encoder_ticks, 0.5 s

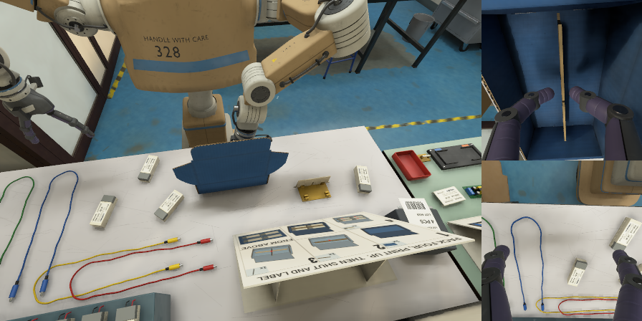R joints -18 130 20 134 -59 23 64, 274 -385 189, 0 0 -100, 0 100 0, 126, tips 0 -74 146, 0 74 147. L joints 105 13 -122 109 -48 2 3, 350 98 51, 2 -17 -98, 100 0 2, 18, tips 0 18 146, 0 -17 146. Torso joints 504. Base. Camera 738 47 659, -55 9 -83, 15 99 1
1844,3524,2273,3576,1372,2308,2780,126,0,-74,146,0,74,147,3248,2196,656,3284,1497,2075,2087,18,0,18,146,0,-17,146,504,0,0,2048

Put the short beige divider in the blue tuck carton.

1845,3524,2273,3576,1371,2309,2780,126,0,-74,146,0,74,147,3375,2335,647,3482,1420,2103,2119,19,0,18,146,0,-17,146,504,0,0,2048
